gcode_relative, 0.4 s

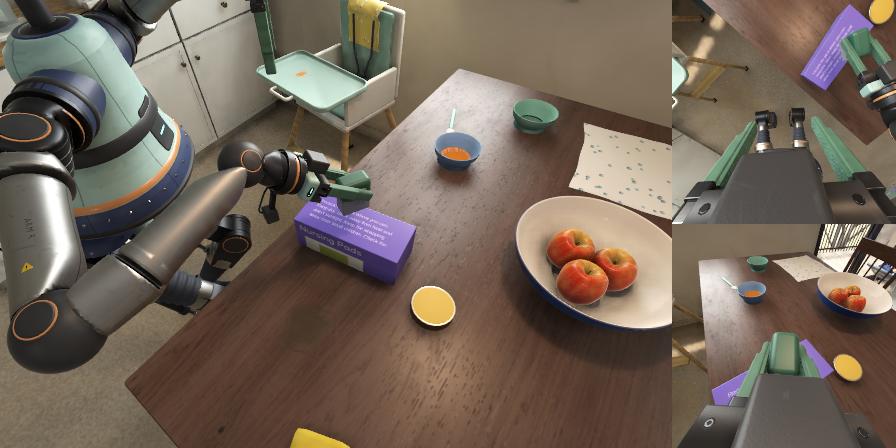R 538 -237 185, 79 24 -56, 29 -96 0, 35. L 408 -53 358, 0 0 -100, 0 -100 0, 80. Camera 457 -694 641, 5 64 -77, 99 -13 -5

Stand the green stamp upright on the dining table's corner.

T1 G91 G1 X0.4 Y-0.1 Z2.3 A0.0 B0.0 C0.0 S23.6
